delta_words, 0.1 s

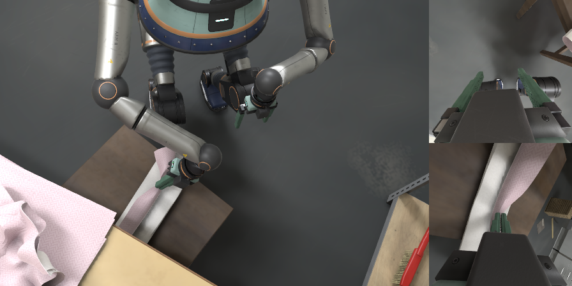R -26 1132 358, -52 85 -6, -85 -50 18, 2. L 239 1094 560, 0 100 0, -96 0 -28, 80. Camera 1629, 10 91 40, 99 -11 0

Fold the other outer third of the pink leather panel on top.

R right 4 down 3 near 1 tipaway 0 open 14 L right 0
